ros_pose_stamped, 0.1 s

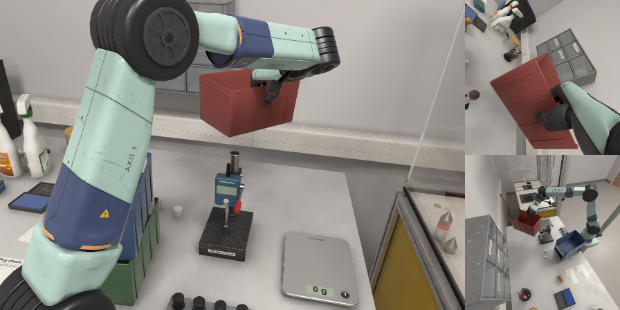R 611 -211 357, 49 0 -87, 46 85 26, 0, tips 17 42 124, 24 55 124, 5 53 124, -12 51 122, -27 53 109. Camera -241 -267 632, 88 14 -46, 18 -98 4
pose: {position: {x: 0.6110, y: -0.2112, z: 0.3567}, orientation: {x: 0.268, y: 0.929, z: 0.070, w: 0.245}}
gripper: {position: 0.0000}
thumb: {thumb_x: 0.0173, thumb_y: 0.0425, thumb_z: 0.1236}
index: {index_x: 0.0244, index_y: 0.0553, index_z: 0.1244}
middle: {middle_x: 0.0053, middle_y: 0.0531, middle_z: 0.1245}
ring: {ring_x: -0.0119, ring_y: 0.0513, ring_z: 0.1217}
little: {little_x: -0.0268, little_y: 0.0530, little_z: 0.1092}

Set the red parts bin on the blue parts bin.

pose: {position: {x: 0.5648, y: -0.1741, z: 0.3817}, orientation: {x: 0.184, y: 0.949, z: 0.098, w: 0.237}}
thumb: {thumb_x: 0.0194, thumb_y: 0.0815, thumb_z: 0.0996}
index: {index_x: 0.0194, index_y: 0.0364, index_z: 0.1152}
middle: {middle_x: 0.0049, middle_y: 0.0425, middle_z: 0.1182}
ring: {ring_x: -0.0115, ring_y: 0.0449, ring_z: 0.1182}
little: {little_x: -0.0262, little_y: 0.0508, little_z: 0.1085}
